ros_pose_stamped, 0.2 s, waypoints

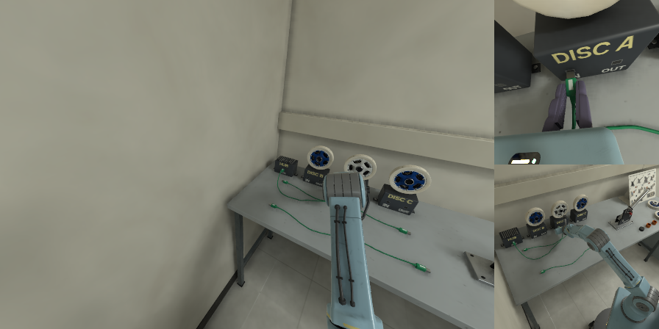R 755 -338 49, 71 -46 -53, -55 -84 0, 15. Base. Camera 31 186 626, 87 1 -50, 1 -100 0
pose: {position: {x: 0.7549, y: -0.3378, z: 0.0485}, orientation: {x: 0.838, y: -0.251, z: 0.464, w: 0.138}}
gripper: {position: 0.0148}
base: {forward: 0.0000, left: 0.0000, turn_left: 0.000}

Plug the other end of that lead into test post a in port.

pose: {position: {x: 0.7609, y: -0.3418, z: 0.0489}, orientation: {x: 0.838, y: -0.250, z: 0.464, w: 0.138}}
gripper: {position: 0.0000}
